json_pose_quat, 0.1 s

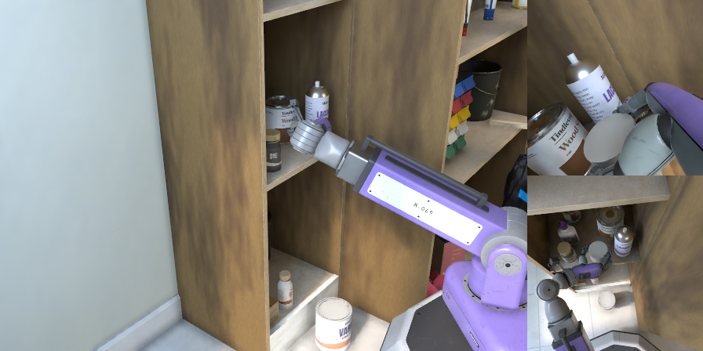R 446 -433 586, 36 -84 -41, -92 -40 1, 66, tips 16 7 122, 21 90 123, 4 87 123, -13 87 120, -28 85 105. Camera 687 1023 1189, -8 -89 -45, -100 10 -2
{"arm": {"position": [0.446, -0.433, 0.586], "rotation": [0.299, 0.704, -0.459, 0.452], "gripper": 0.066, "thumb": [0.016, 0.007, 0.122], "index": [0.021, 0.090, 0.123], "middle": [0.004, 0.087, 0.123], "ring": [-0.013, 0.087, 0.120], "little": [-0.028, 0.085, 0.105]}}

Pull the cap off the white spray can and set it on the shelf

{"arm": {"position": [0.461, -0.438, 0.563], "rotation": [0.292, 0.709, -0.455, 0.453], "gripper": 0.052, "thumb": [0.017, 0.034, 0.118], "index": [0.020, 0.072, 0.124], "middle": [0.004, 0.082, 0.123], "ring": [-0.013, 0.086, 0.120], "little": [-0.028, 0.086, 0.105]}}
